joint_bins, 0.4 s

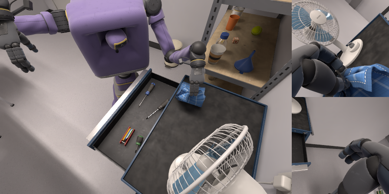R joints 122 59 -75 112 -92 98 -127, 438 -280 476, 0 0 -100, 100 0 0, 83, tips 17 -11 104, 26 92 107, 7 92 107. L joints 34 15 11 107 33 -82 -27, 578 322 234, 41 0 -91, -83 40 -38, 0, tips 17 -32 106, 26 -46 108, 7 -46 108. Torso joints 409. Camera 903 47 772, -55 8 -83, 22 97 -6

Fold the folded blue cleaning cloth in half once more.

128 128 128 128 128 128 128 255 128 128 128 128 128 128 128 128 128 110 134 139 138 143 132 116 1 128 128 128 128 128 128 128 128 128 128
